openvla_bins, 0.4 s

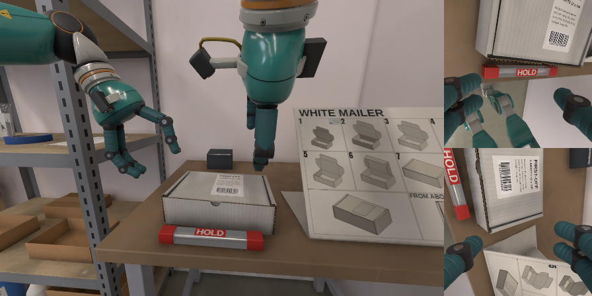R 59 -13 239, 9 64 76, 13 -76 63, 69, tips 0 -44 146, 12 43 147, -12 43 147. L -131 19 290, 50 84 20, 87 -49 -9, 70, tips 0 44 145, 12 -43 147, -12 -42 147. Base. Head -14 12. Camera 244, 0 -98 -21

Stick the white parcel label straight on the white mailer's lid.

128 127 128 128 128 128 141 128 128 128 128 128 128 128 128 128 126 127 127 128 128 128 142 128 128 128 128 128 128 128 128 128 128 128 128 128 128
